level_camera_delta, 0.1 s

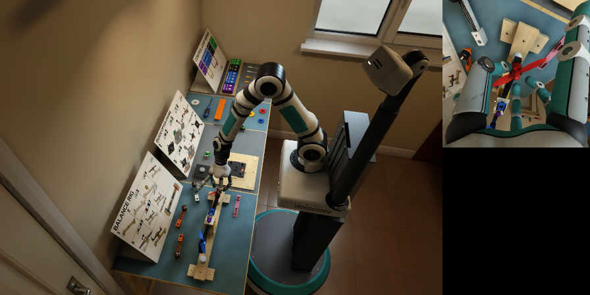R -2 1254 823, -7 94 -33, 70 -19 -69, 36, tips 0 -26 146, 109 -35 132, 15 21 146, -15 21 146, -113 -37 129. Base. Camera 1378, 1 76 65, 100 -1 0

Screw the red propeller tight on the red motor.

R501495502500500500501t500500500i503499496m500500500r500500500l500500500 B500500500
